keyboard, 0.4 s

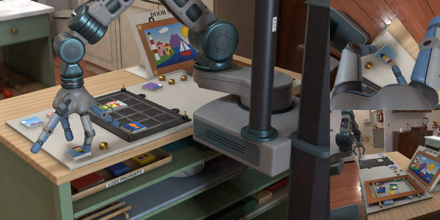R -248 638 1330, 0 100 0, -63 0 78, 67, tips 0 -43 158, 124 0 138, 0 43 158, -124 0 138. Base. Camera 1493, -1 38 92, 100 2 0

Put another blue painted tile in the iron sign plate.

> a1 f2 s1 x1 thumb 0 3 0 middle 0 -3 0
